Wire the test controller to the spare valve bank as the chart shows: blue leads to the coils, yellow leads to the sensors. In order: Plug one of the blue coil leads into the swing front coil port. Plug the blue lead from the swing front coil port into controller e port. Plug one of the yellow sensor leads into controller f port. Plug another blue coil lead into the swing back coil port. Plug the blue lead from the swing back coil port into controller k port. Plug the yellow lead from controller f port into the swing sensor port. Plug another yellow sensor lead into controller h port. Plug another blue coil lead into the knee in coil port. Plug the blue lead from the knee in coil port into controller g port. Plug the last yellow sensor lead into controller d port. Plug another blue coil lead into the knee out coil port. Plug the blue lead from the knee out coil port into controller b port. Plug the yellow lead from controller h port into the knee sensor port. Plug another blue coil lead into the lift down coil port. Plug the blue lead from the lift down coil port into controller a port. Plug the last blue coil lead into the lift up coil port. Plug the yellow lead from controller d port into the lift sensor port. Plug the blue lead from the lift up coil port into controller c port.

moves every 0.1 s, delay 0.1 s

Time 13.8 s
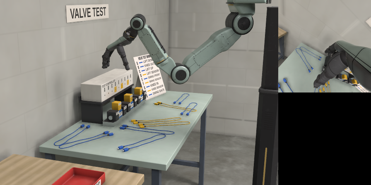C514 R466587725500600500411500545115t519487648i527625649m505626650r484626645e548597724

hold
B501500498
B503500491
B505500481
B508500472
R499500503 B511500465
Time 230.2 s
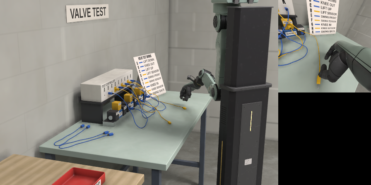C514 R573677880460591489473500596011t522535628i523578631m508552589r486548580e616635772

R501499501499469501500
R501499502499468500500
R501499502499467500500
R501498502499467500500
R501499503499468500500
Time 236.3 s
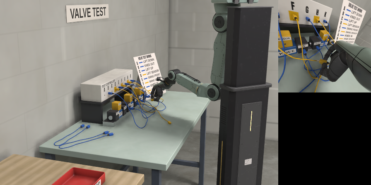C514 R520672862467594496473494596001t522541628i526569631m508554576r486552567e610635774

R476483476498520502500
R477481472497521503500t504519490
R479488471497521504500
R481497472498523505500
R479504478498522505500
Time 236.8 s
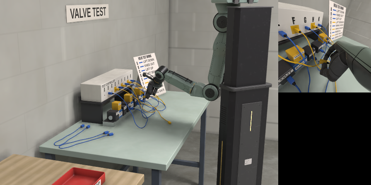C514 R507664848462592508513497599001t522541628i526569631m508554576r486552567e604634774

R474509486498518504500
R475510494499512502500
R480507500499506501500
R488504502
Rt504517491i502483490
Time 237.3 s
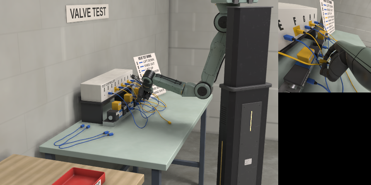C514 R495668844460590516537500593001t522541628i526569631m508554576r486552567e591631776

Rt501513494i501486493m500501499
Rt501509496i501490495r500501499
hold
hold
Rr500499501
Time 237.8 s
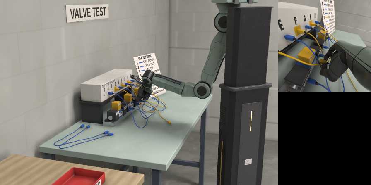C514 R495668844460590516537500593002t522541629i525568631m508555575r486553566e590631776

hold
hold
R499500500500502499500
R497500500500505499500
R496500500499506499500
R497499500499506498500
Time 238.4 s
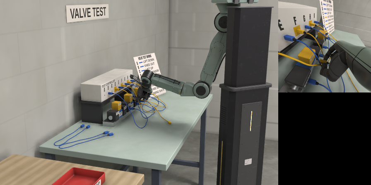C514 R494668844461590517540500591002t522541629i525568631m508555575r486552567e588631777

R498499500
R499499500500501500500
hold
hold
hold
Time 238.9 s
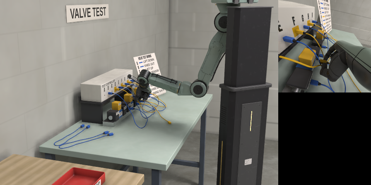C514 R493667844463591519546500589002t522541629i525568631m508555575r486552567e585629777

R499500501499502498500
R497500502499504497500
R495499502t501510495i501489494m500500501
R494500502t501509496i501490495
R494500502500500499500
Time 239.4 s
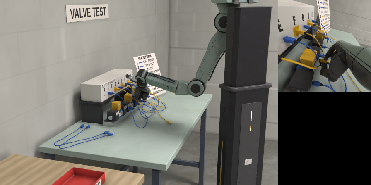C514 R492667845466592519549500587002t522541629i524568631m508555575r486552567e581628778

R495500502
R496499502
hold
Rt502512495i502488494
Rt503513494i503487493
